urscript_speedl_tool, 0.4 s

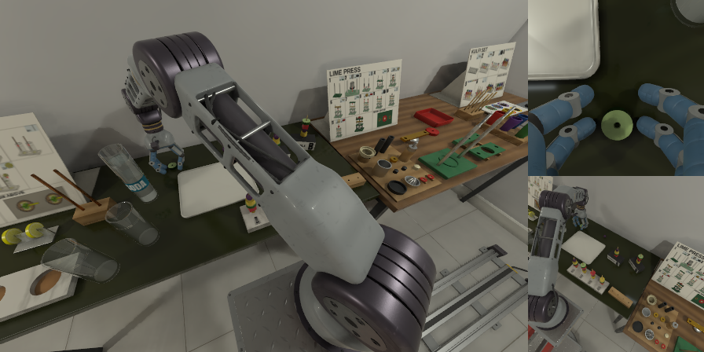R -368 499 495, 9 97 -22, -93 0 -36, 42, tips 18 -28 147, 18 29 146, -18 29 147, -18 -30 147. Base. Head -21 48. Camera 519, 0 75 66, 100 0 0

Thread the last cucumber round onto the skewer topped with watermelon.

speedl(in_tool([0.000, 0.000, 0.000, 0.00, 0.00, 0.00]), a=5)
rq_move(203)
set_thumb([0.000, 0.014, 0.000])
set_index([0.000, -0.015, 0.000])
set_middle([0.000, -0.012, 0.000])
set_ring([0.000, 0.008, 0.000])
set_base([0.000, 0.000, 0.000])
set_head([0.00, 0.00])
